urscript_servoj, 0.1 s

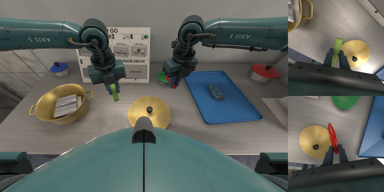R joints 103 38 -100 109 -81 84 -131, 422 -129 150, 0 0 -100, 35 -94 0, 17. L joints 105 39 -101 117 -80 84 -83, 385 122 153, 0 0 -100, 35 -94 0, 20. Torso joints 403. Base. Head 0 52. Camera 105 0 474, 62 0 -79, 0 -100 0
servoj([1.8038, 0.6589, -1.7536, 1.9046, -1.4098, 1.4742, -2.2779]) # right
rq_move(215) # right
servoj([1.8362, 0.6752, -1.7610, 2.0431, -1.3972, 1.4627, -1.4437]) # left
rq_move(208) # left
set_torso([0.403])
set_base([0.000, 0.000, 0.0000])
set_head([-0.0006, 0.9068])

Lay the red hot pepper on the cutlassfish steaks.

rq_move(222) # right
servoj([1.8359, 0.6752, -1.7610, 2.0422, -1.3970, 1.4627, -1.4445]) # left
rq_move(215) # left
set_base([0.000, 0.034, -0.0010])
